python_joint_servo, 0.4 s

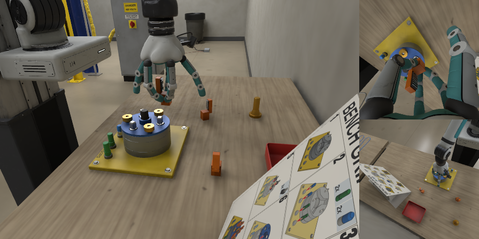R joints 18 16 123 0 41 72, 469 -133 163, 0 0 -100, 0 -100 0, 18, tips 0 -18 145, 89 -29 145, 8 14 146, -10 14 145, -89 -29 145. Torso joints 755. Base. Camera 626 -697 392, -19 87 -46, 98 20 -4
arm.servo_j([0.313, 0.274, 2.144, -0.004, 0.722, 1.265])
arm.gripper.move(0.018)
arm.move_thumb(0.000, -0.018, 0.145)
arm.move_index(0.089, -0.029, 0.145)
arm.move_middle(0.008, 0.014, 0.146)
arm.move_ring(-0.010, 0.014, 0.145)
arm.move_little(-0.089, -0.029, 0.145)
torso.move(0.755)
base.move(0.000, 0.000, 0.000)

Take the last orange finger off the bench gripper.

arm.servo_j([0.188, 0.433, 1.896, -0.003, 0.813, 1.388])
arm.gripper.move(0.004)
arm.move_thumb(0.000, 0.012, 0.123)
arm.move_middle(-0.003, -0.014, 0.126)
arm.move_ring(0.003, -0.012, 0.125)
